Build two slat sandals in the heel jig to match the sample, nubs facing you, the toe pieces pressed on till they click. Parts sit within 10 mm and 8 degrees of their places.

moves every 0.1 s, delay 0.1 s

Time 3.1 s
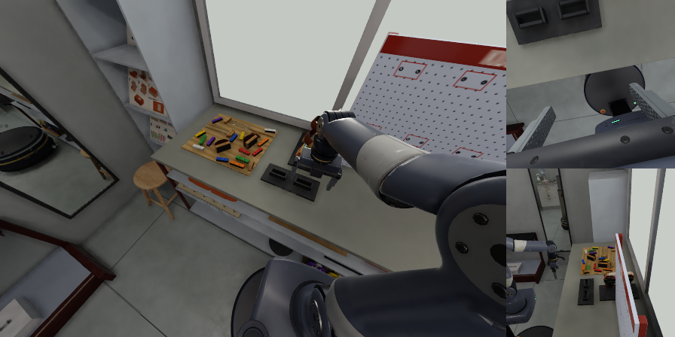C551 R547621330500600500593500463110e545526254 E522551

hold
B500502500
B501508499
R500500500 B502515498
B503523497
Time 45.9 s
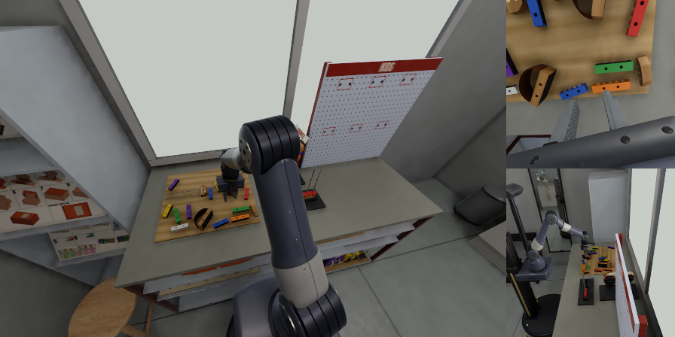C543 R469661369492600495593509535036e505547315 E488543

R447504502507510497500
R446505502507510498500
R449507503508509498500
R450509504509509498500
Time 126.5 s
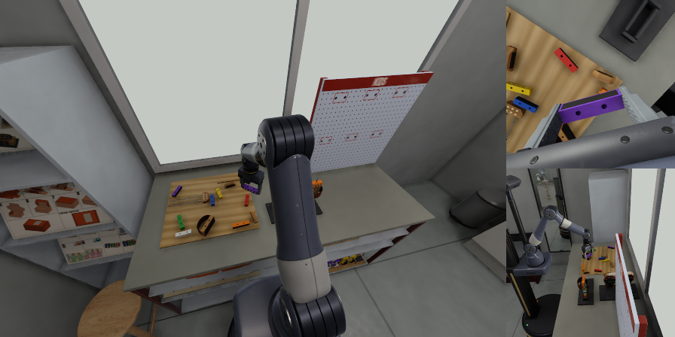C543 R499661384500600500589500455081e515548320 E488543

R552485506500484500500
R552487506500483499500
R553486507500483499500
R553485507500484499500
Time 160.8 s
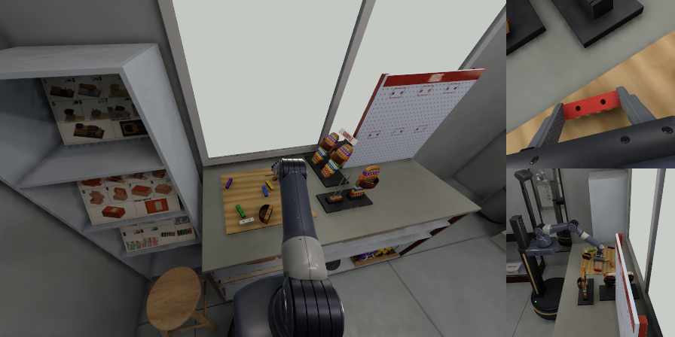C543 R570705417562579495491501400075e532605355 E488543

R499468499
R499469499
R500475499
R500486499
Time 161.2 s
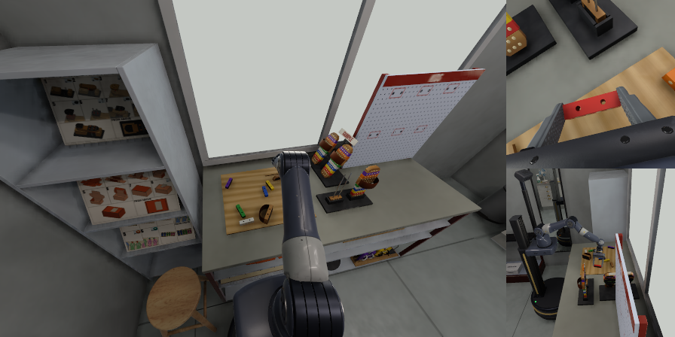C543 R570692417561579495491501400075e532595353 E488543

hold
hold
hold
R509489499496491505500
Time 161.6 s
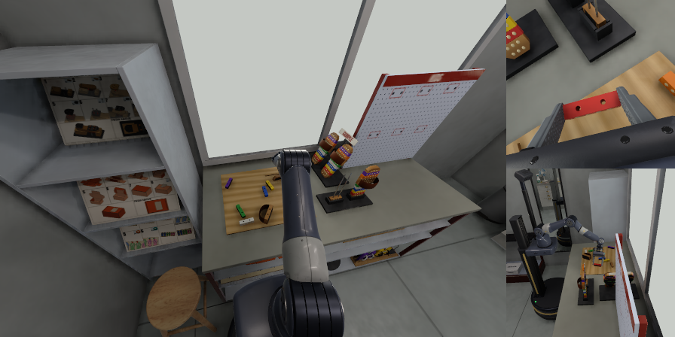C543 R570690417562579494490500400075e532593352 E488543

R518477498493481511500
R525467496491474513500
R526465495491470512500
R527463494492468511500
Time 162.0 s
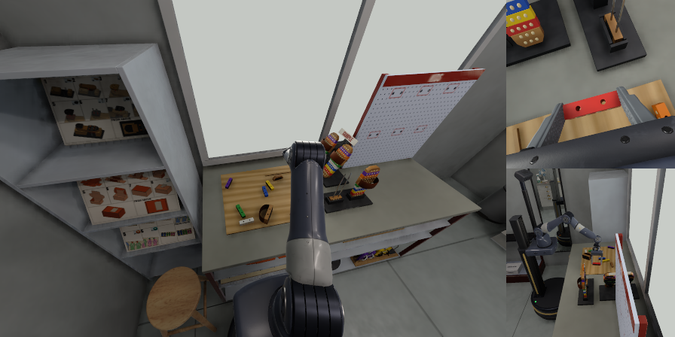C543 R578680416550587503521491403075e538582348 E488543

R528463493493468509500
R527466493495470507500
R526466493497470506500
R525466492500471505500
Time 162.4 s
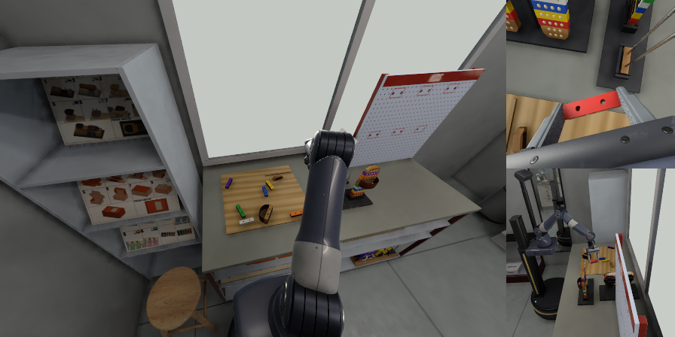C543 R590665413534593515564488424075e548567337 E488543

R525467492502472504500
R526467492505473503500
R526466492507475502500
R527467490508475500500
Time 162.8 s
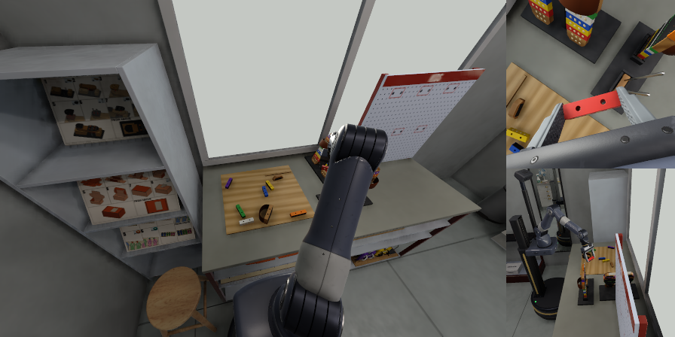C543 R601651410520593531590496456075e556558326 E488543

R528470489508475500500
R527477488509476500500
R525484487511477500500
R522493487512477501500
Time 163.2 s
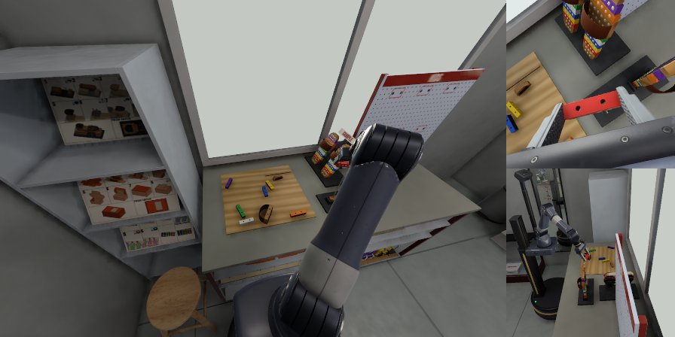C543 R612639406505588547600499491075e564553316 E488543

R518501489512478502500
R513512493509484501500
R507520496506490501500
R502515498
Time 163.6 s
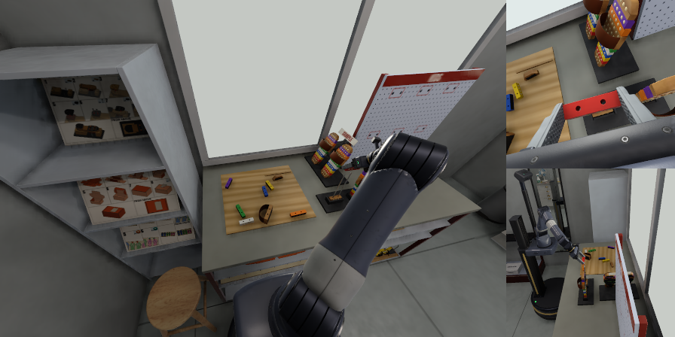C543 R620642402489580559598501518075e573556313 E488543

R500505498501499500500
hold
hold
hold
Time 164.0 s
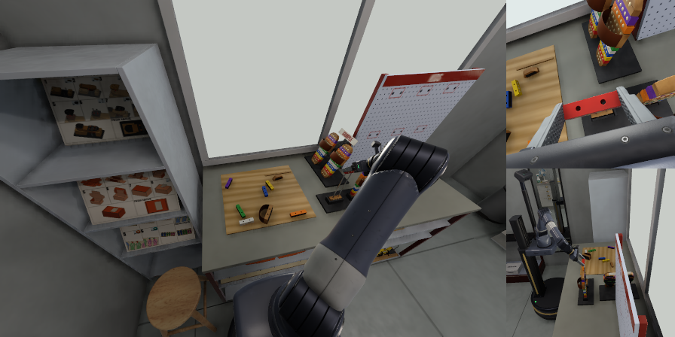C543 R620645402487579560598501520075e576558313 E488543

hold
R499499500
hold
R499499500
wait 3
R496504499
R493508498
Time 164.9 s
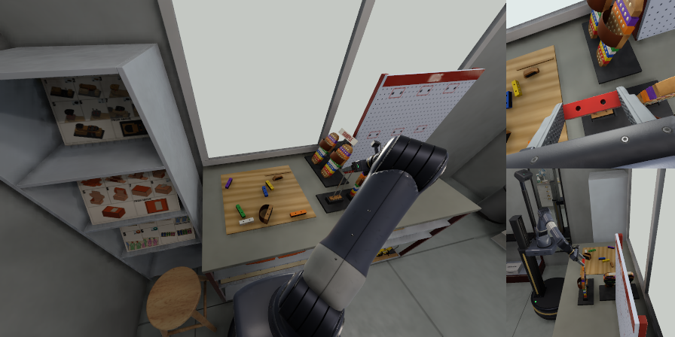C543 R620645402487579560598501520075e575558313 E488543

R494507499
R498506499
R500507499
R500508499
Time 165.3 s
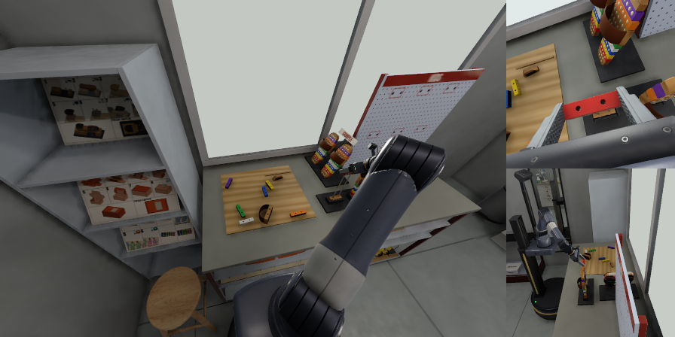C543 R618648402487579560598501520075e575558314 E488543

R500505499
hold
hold
hold
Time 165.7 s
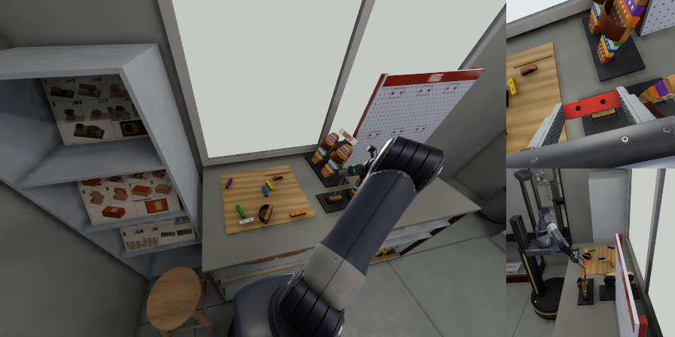C543 R618650402487579560598501520075e576559315 E488543

R499514500
R499530500
R500540500
R500541499
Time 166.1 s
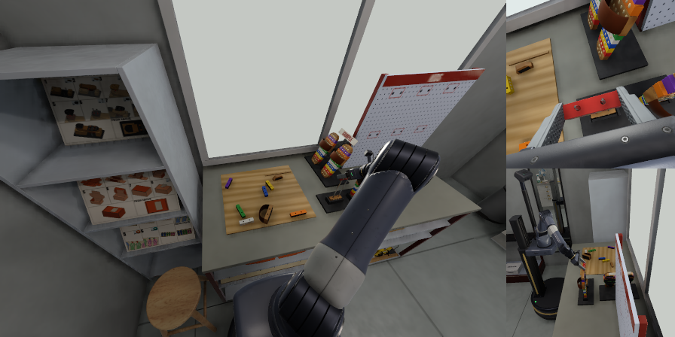C543 R618659402487579560598501520075e578562316 E488543

R500543499
R501544500
R500542501
R499541500
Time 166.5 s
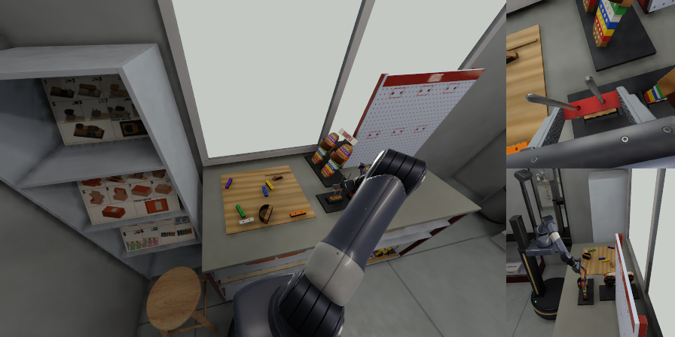C543 R619678402487579560598501520075e583572322 E488543

R498538499
R498535498
R499524500
R499512501500500499514
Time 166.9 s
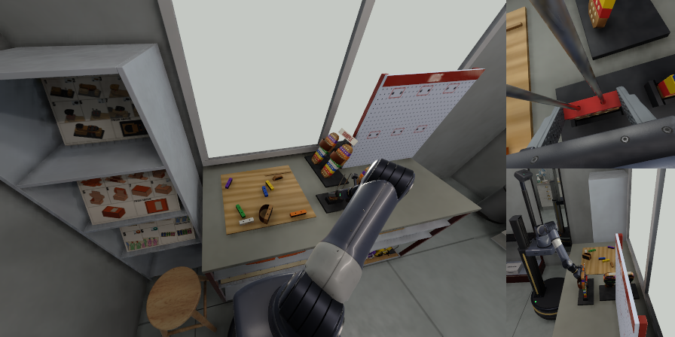C543 R618695402487579560598501520075e587584326 E488543

R499504500500500499512
hold
hold
hold
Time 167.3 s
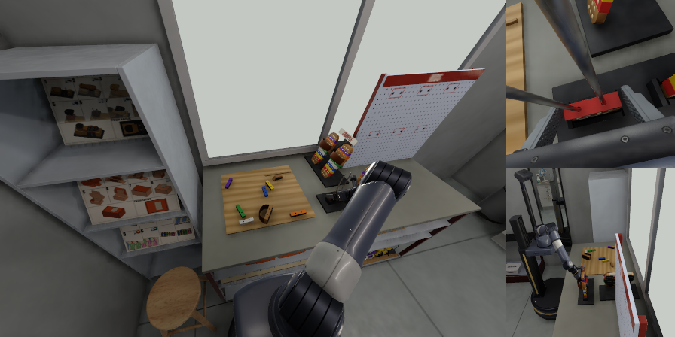C543 R618697402488579560598500520087e587586327 E488543

hold
R501490491
R503479483
R505472479
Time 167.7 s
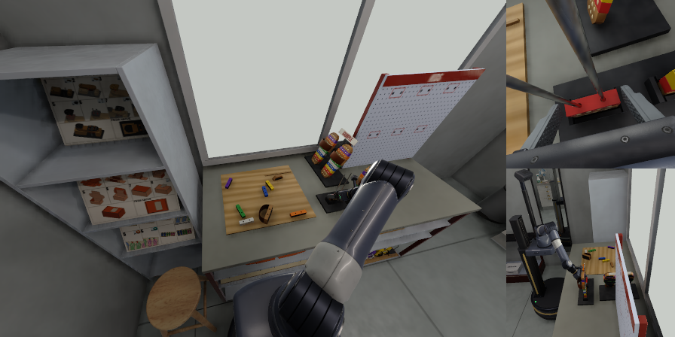C543 R618694400488579560598500520087e587585326 E488543

R502470479500501501460
R489470482497510504460
R474473487494518507460
R459480497494518506460
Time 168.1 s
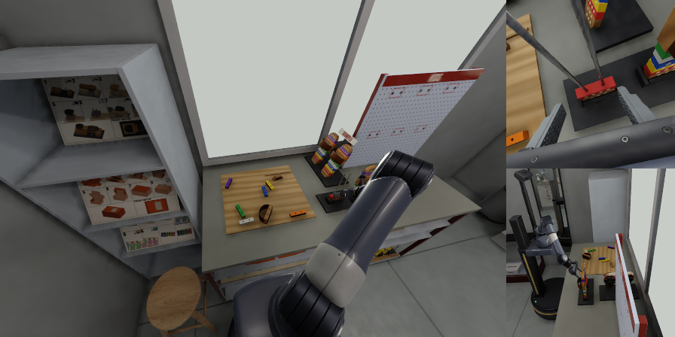C543 R616681392491580559599504510073e584572319 E488543

R452489507495513504468
R449495513495507503500
R450499515496501501500
R450503516497496500500
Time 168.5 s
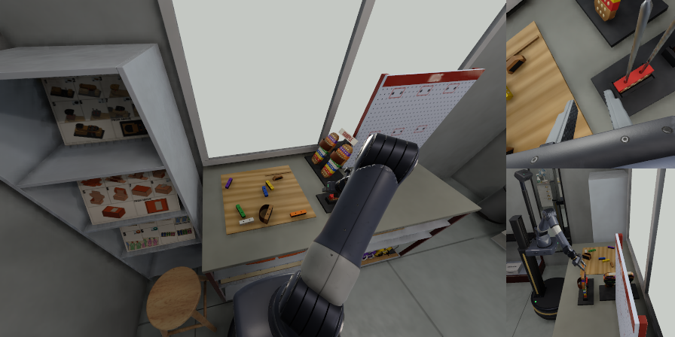C543 R596677395495584554599510493037e571561321 E488543

R452505517498493501500
R452504519497494504500
R453503520497496506500
R451504524498494505500
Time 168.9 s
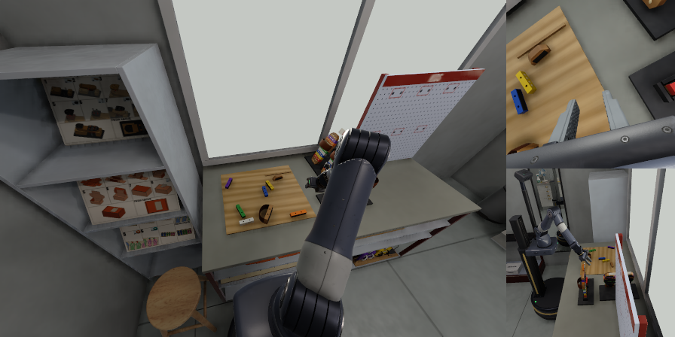C543 R575679404489586550599513500037e561561328 E488543

R452507526499491502500
R453509526501488498500
R454512525502486496500
R454513523503485495500
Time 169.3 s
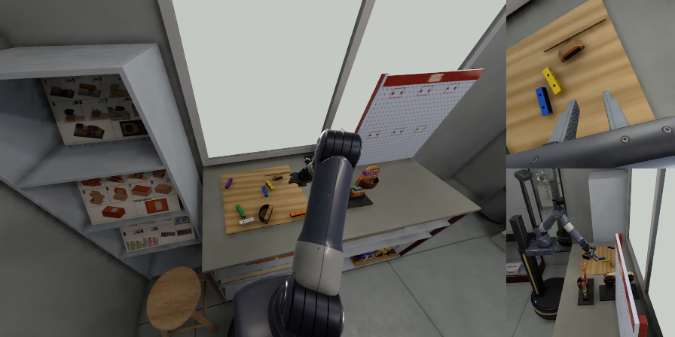C543 R554683415481586547598514515037e551566335 E488543

R454514520503484494500
R455516516503484493500
R460518512503485494500
R472520507503490496500
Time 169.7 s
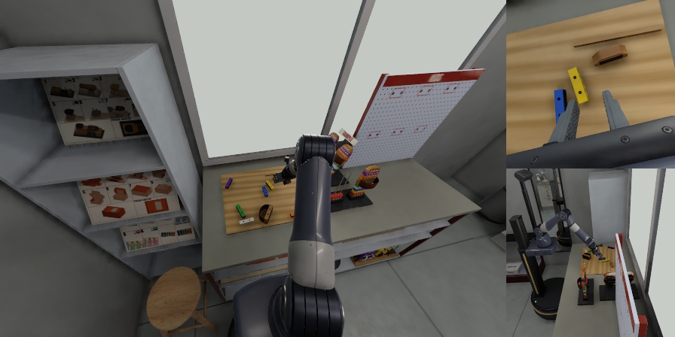C543 R534690424478587545593503538037e541573343 E488543

R485520502502495498500
R494513499
hold
hold
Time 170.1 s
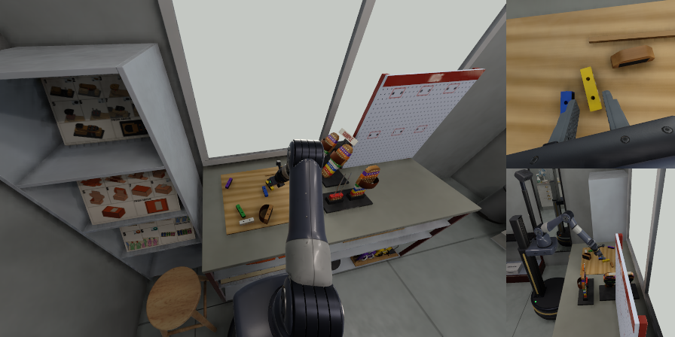C543 R528697425478586545590500544037e537580347 E488543

hold
hold
hold
R501499499
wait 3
R502510498
R502521496
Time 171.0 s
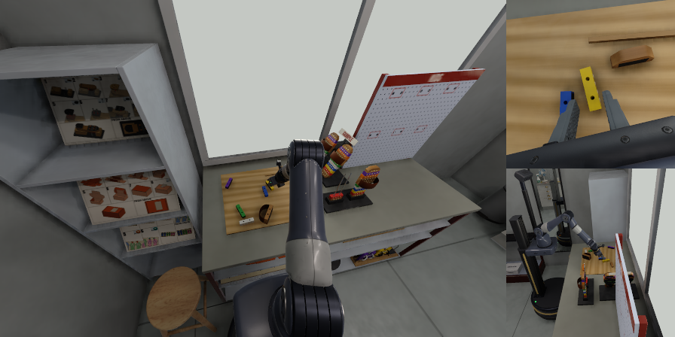C543 R528697425478586545590500544037e537580347 E488543

R501524497
R500519500
R500511500
hold
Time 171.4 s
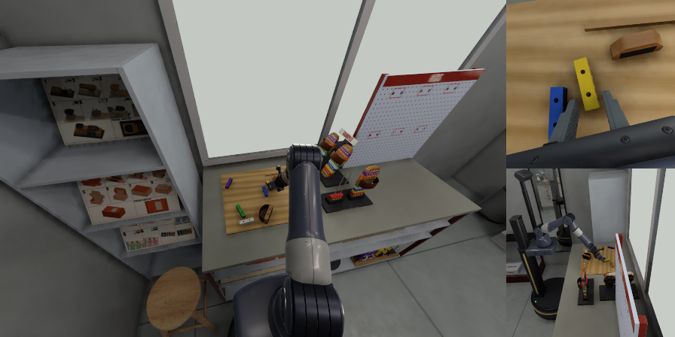C543 R529707425477586545590500544037e537587350 E488543

hold
R500499499500500500473
hold
hold
hold
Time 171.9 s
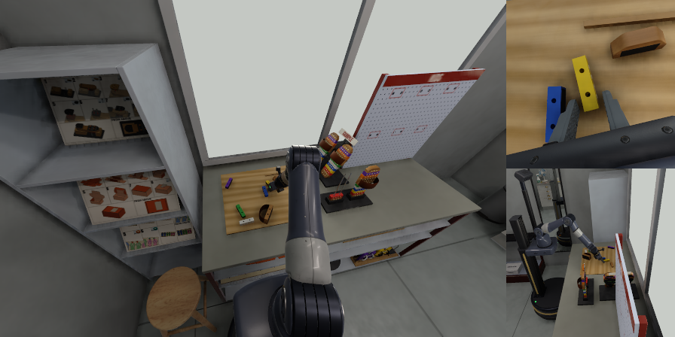C543 R529708424477586545590500544037e537587350 E488543

hold
hold
hold
hold
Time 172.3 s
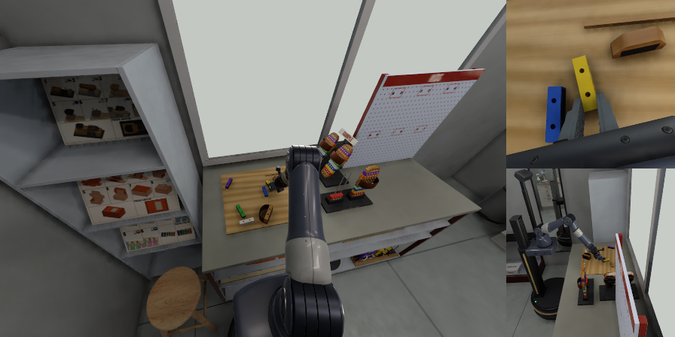C543 R529708424477586545590500544020e537587350 E488543

R501498499
R500490499
R500481499
R500473499
R499470499
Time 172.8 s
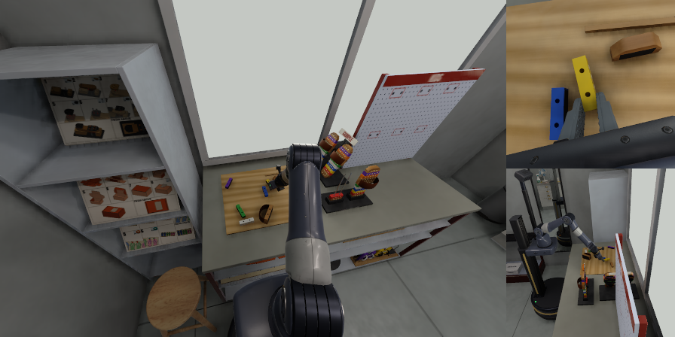C543 R529704424478586545590500544019e537584349 E488543

R498472499
R498476499
R499486499
hold
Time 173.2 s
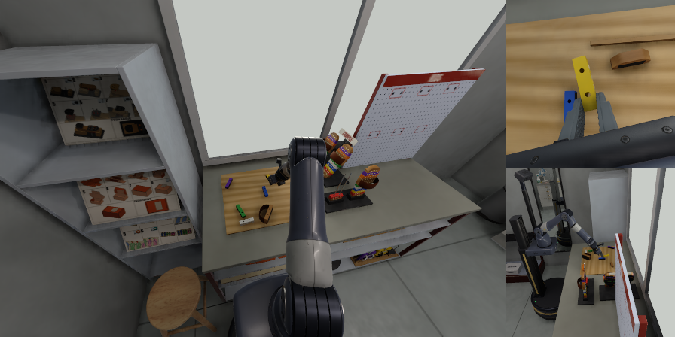C543 R528692424478586545590500544019e537576345 E488543

R500499499
hold
R503498498500501500500
R514492495500503500500
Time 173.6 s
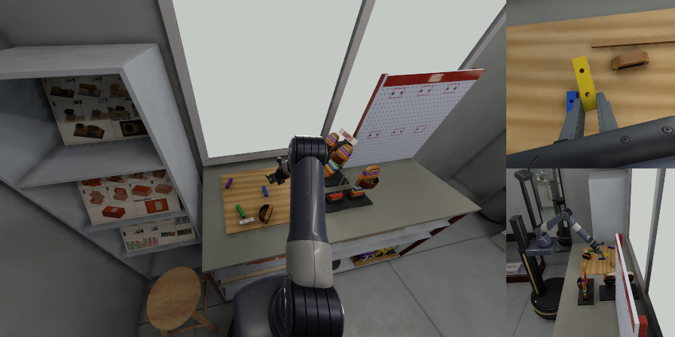C543 R528691424478587545590500544019e536575344 E488543

R527484492500506500500
R540477490500515500500
R546474489500524500500
R545474489500528500500
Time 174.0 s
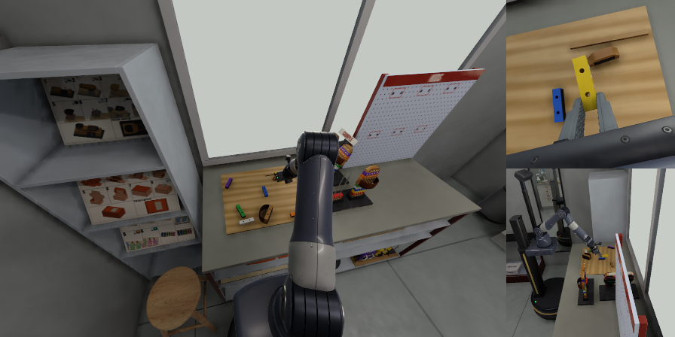C543 R542683421485586548596500528019e541569340 E488543

R541475490500529499500
R539476490500529499500
R539477489500529500500
R541477488500530500500
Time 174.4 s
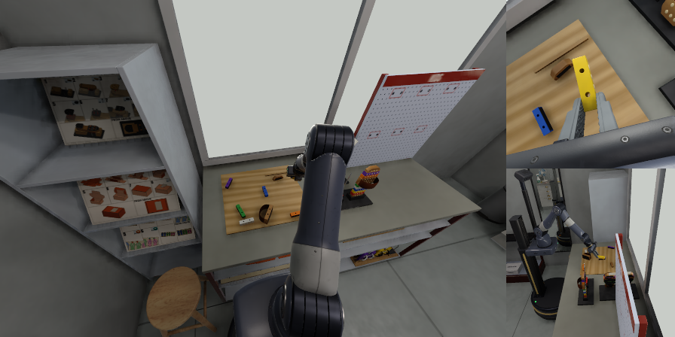C543 R560673417507586550599500485019e543560333 E488543

R544475489500533499500
R548471489500536499500
R551469487500537499500
R549470485500537499500
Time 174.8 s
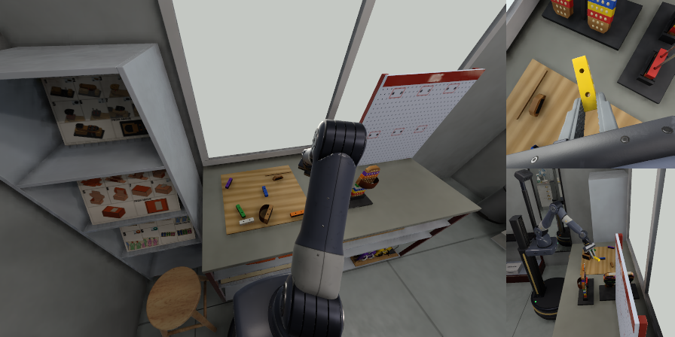C543 R579662412530587540580500440019e545555327 E488543

R549469484500537500500
R548468483500536500500
R548471484499531499500
R548476486499524499500
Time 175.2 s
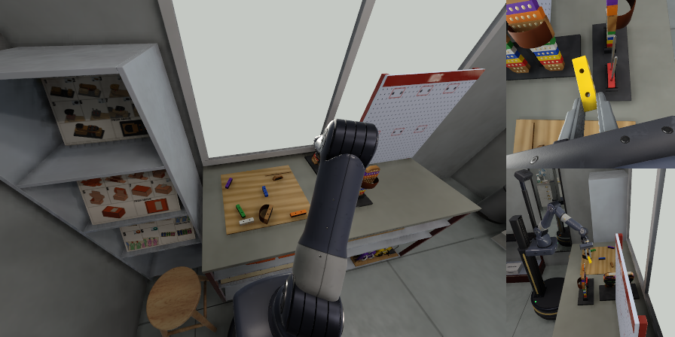C543 R600649405546587519538501407019e549554325 E488543

R539489488500513500500
R529499490500505500500
R516502494
hold
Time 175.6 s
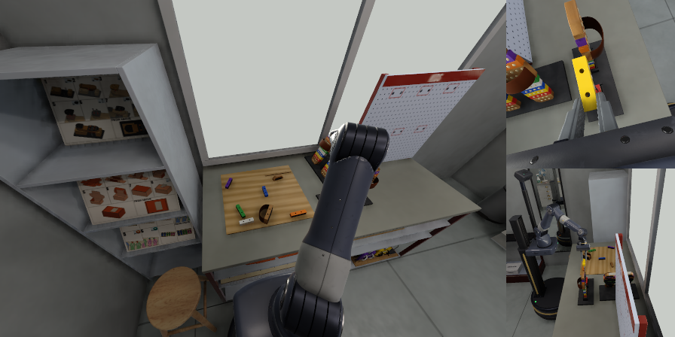C543 R615645400549587510521500402019e555556325 E488543

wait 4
R499500499
hold
hold
hold
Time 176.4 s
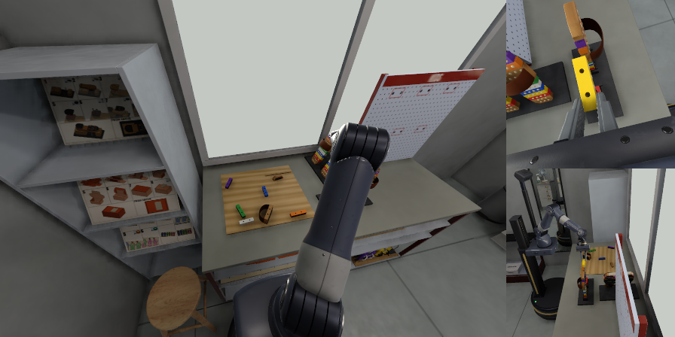C543 R615645400549587510521500402019e556556325 E488543

R496501497500501500500
R493503495
R491504494501500499500
R492504495
R495505497500500500500
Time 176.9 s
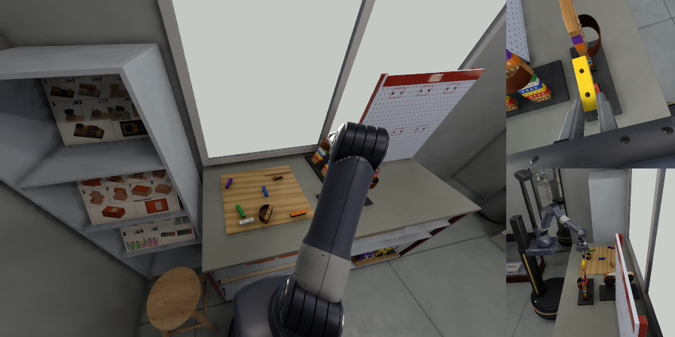C543 R613647399549586510521500402019e555555324 E488543

R498506499
R499507499
R500508499
R500509499
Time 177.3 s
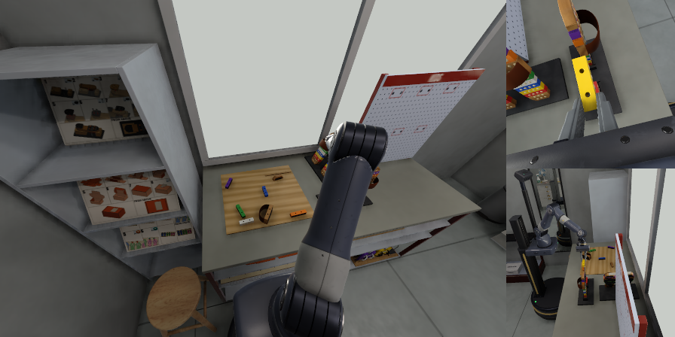C543 R612649398550586511521500402019e554555325 E488543

hold
hold
hold
R500501498
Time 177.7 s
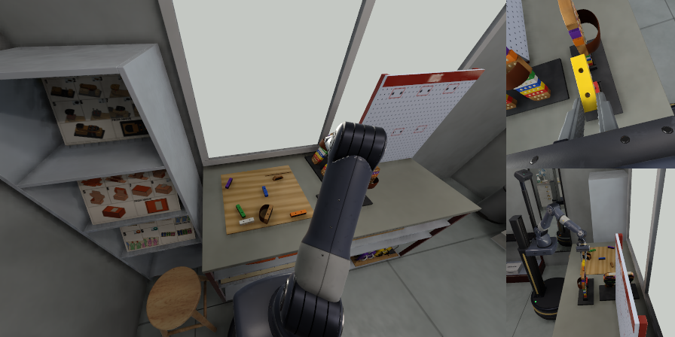C543 R612649399551586511521501402020e554556325 E488543

R500496498
R502491499499500503500
R503488499499500504500
R504489499499501505500
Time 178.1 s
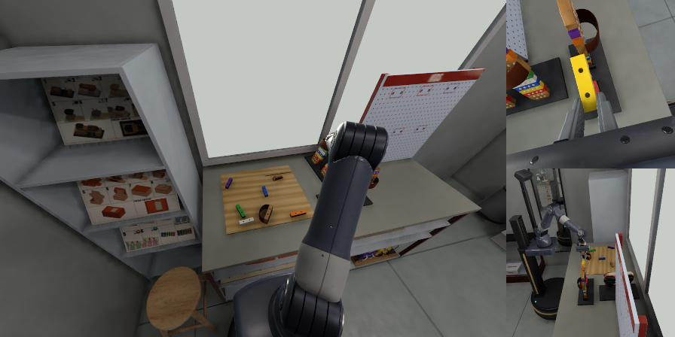C543 R612648398548587510521500402019e554555324 E488543

R505491501499501506500
R503495500499501505500
R501498499499500502500
hold
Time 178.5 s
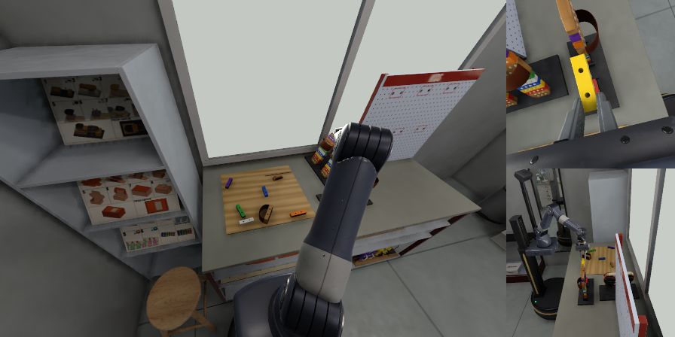C543 R613644398541591508519500402019e556556324 E488543

hold
R497506500500500501500
R495512500500500503500
R496511500
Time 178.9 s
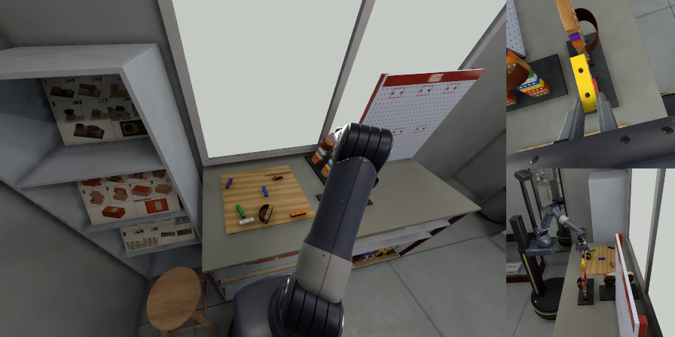C543 R613645398541591508520499402019e557556325 E488543

R498507500
R499507500
R499508500
R500505500
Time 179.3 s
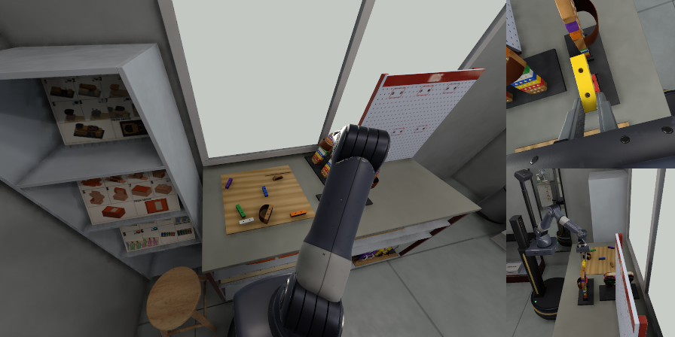C543 R612650399539592508520500402019e557558326 E488543

R500501499
hold
hold
R499513499
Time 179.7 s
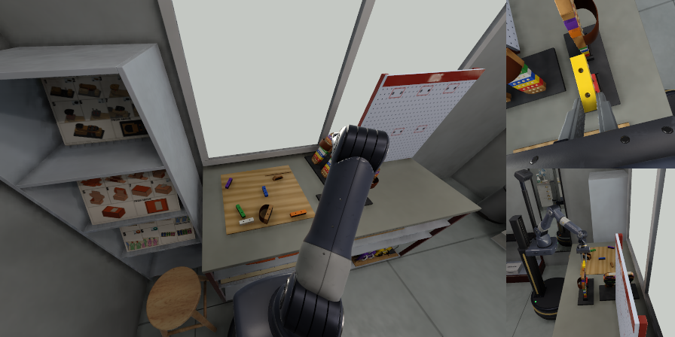C543 R612651399539592508520500402019e557558326 E488543

R499527499
R500535500
R500536500
R500539499
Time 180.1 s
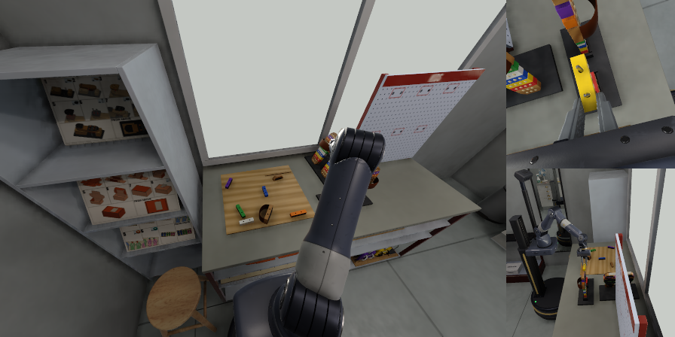C543 R612661399539592508520500402019e559562329 E488543

R499539499
R499540499
R499539499
R500535499
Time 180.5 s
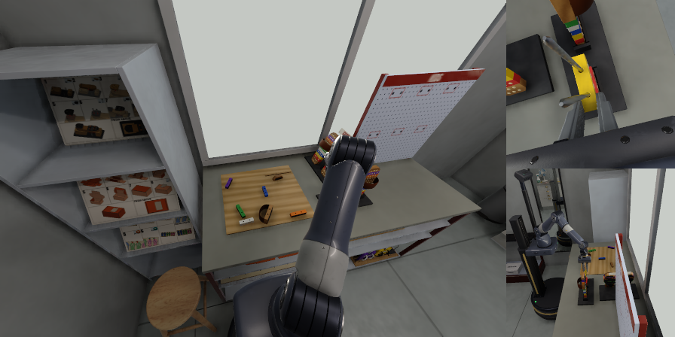C543 R612679399539592507520500402019e561571335 E488543

R500530500
R500520499
R500510499500500500515
R500503499500500500512
